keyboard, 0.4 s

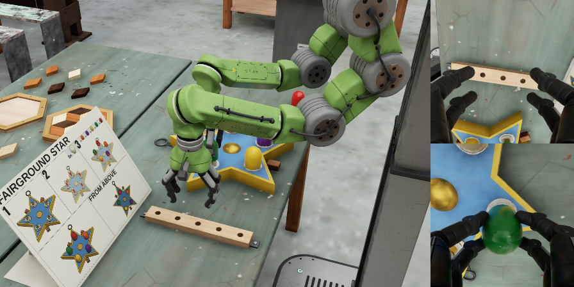R -14 834 1186, 0 100 0, -34 0 -94, 31, tips 19 -23 145, 18 24 146, -18 23 146, -18 -24 146. L -54 766 888, 0 100 0, -98 0 21, 69, tips 19 42 147, 18 -43 147, -18 -42 147, -18 43 146. Base. Camera 941, 0 57 82, 100 0 0

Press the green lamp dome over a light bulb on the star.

R> a1 f13 x15 L> x1
